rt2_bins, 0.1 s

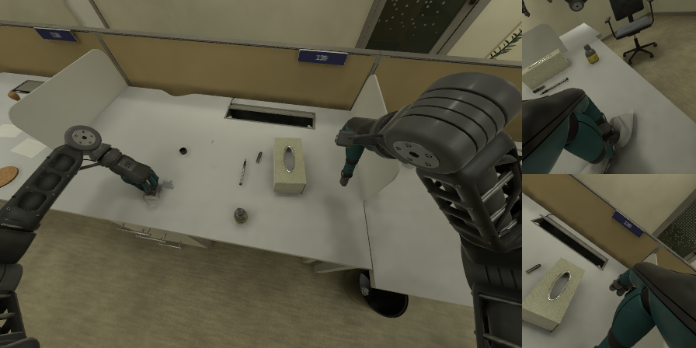R 495 -129 1001, 0 0 -100, 100 0 0, 96, tips 15 -12 123, 21 106 124, 4 106 125, -13 107 122. L 426 452 766, -14 -1 -99, 0 100 -1, 0, tips 15 -38 125, 21 -51 126, 4 -48 125, -12 -47 122. Base. Head 10 58. Camera 227 12 1320, 52 9 -85, 18 -98 0

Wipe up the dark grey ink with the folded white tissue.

0 128 128 128 128 128 128 0 128 128 128 128 128 128 128 128 128 128 128 128 128 128 128 128 128 128 255 128 128 128 128 128 128 128 128 128 128 128 128 128 128 128 128 128
